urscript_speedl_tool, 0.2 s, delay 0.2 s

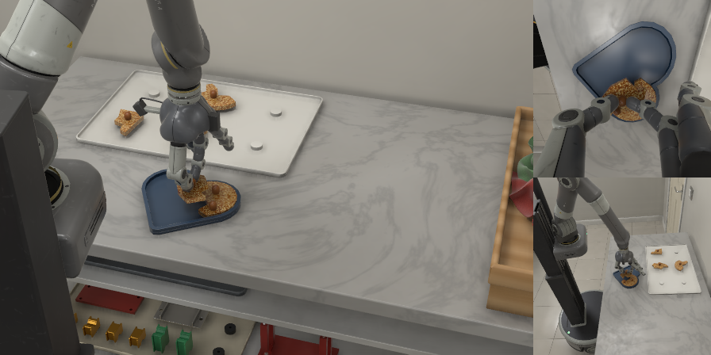R -161 983 1349, -1 100 -1, 35 1 93, 10, tips 0 -17 175, 30 98 176, 0 16 177, -30 117 164. Base. Camera 1920, -1 59 81, 100 2 0

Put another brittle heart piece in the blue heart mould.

speedl(in_tool([0.000, -0.007, 0.025, 0.00, 0.00, 0.00]), a=5)
rq_move(255)
set_thumb([0.000, 0.000, 0.000])
set_index([0.000, 0.000, 0.000])
set_middle([0.000, 0.000, 0.000])
set_ring([0.000, 0.000, 0.000])
set_base([0.000, 0.000, 0.00])
